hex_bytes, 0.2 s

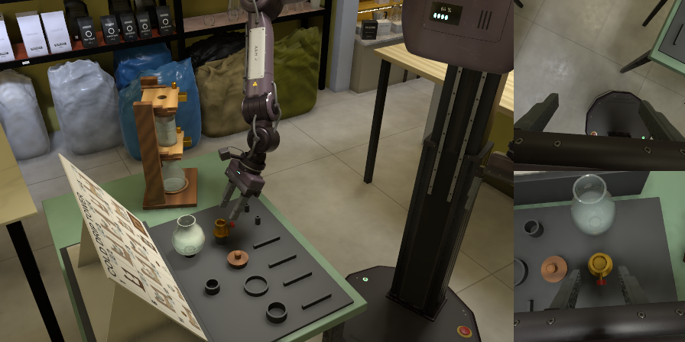R -75 766 963, -43 87 -25, -50 0 87, 50. L 494 611 745, -22 94 -26, -77 -1 64, 110. Base. Camera 866, 0 56 83, 100 0 0

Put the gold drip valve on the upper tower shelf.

8048008598008008008AA800800800800800800000800800800
